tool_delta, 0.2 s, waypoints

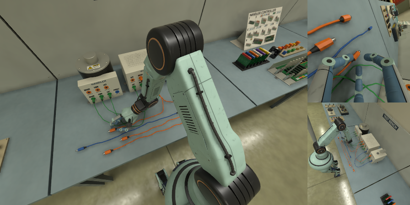R -211 627 278, -75 57 -33, -61 -41 68, 31, tips 0 -24 147, 20 12 147, -21 12 146. Base. Head -22 55. Camera 669, 0 82 57, 100 0 0

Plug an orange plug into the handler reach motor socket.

R499499503501500500501i500500500m500500500
